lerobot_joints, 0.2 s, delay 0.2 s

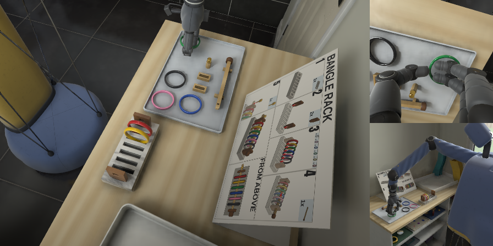R joints 102 -2 -121 91 -58 11 81, 707 180 35, 0 0 -100, -21 98 0, 8, tips 0 -16 158, 15 14 160, -15 14 160. Torso joints 705. Base. Camera 900 -469 678, -13 48 -86, 93 36 6
{"j1.pos": 102.1, "j2.pos": -2.0, "j3.pos": -121.5, "j4.pos": 91.2, "j5.pos": -58.1, "j6.pos": 11.4, "j7.pos": 80.6, "grip.pos": 5, "thumb_x.pos": 0.0, "thumb_y.pos": -15.8, "thumb_z.pos": 158.0, "index_x.pos": 15.2, "index_y.pos": 14.1, "index_z.pos": 160.0, "middle_x.pos": -15.2, "middle_y.pos": 14.4, "middle_z.pos": 159.7, "t1.pos": 704.9, "forward.pos": 0.0, "left.pos": 0.0, "turn_left.pos": 0.0}

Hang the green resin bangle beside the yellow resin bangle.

{"j1.pos": 105.3, "j2.pos": 1.5, "j3.pos": -125.1, "j4.pos": 93.4, "j5.pos": -54.8, "j6.pos": 13.2, "j7.pos": 63.3, "grip.pos": 0, "thumb_x.pos": 0.0, "thumb_y.pos": -14.3, "thumb_z.pos": 156.8, "index_x.pos": 15.2, "index_y.pos": 11.7, "index_z.pos": 159.0, "middle_x.pos": -15.2, "middle_y.pos": 12.3, "middle_z.pos": 158.7, "t1.pos": 703.3, "forward.pos": 0.0, "left.pos": 0.0, "turn_left.pos": 0.0}
